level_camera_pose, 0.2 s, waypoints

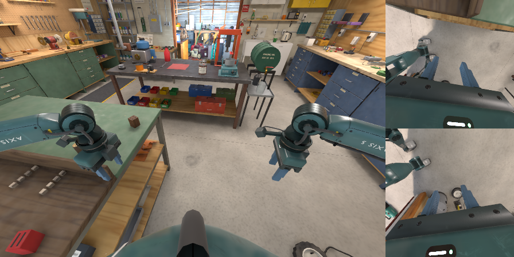R 276 397 261, 1 100 1, 26 -1 96, 52. L -271 398 262, 0 100 1, 25 -1 97, 52. Base. Head 0 40. Camera 588, 0 64 77, 100 0 0
R569599315501600501526499596052 L432600316500600501525499597052 B500500500 E500500

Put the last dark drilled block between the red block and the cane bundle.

L432600315 B512497515
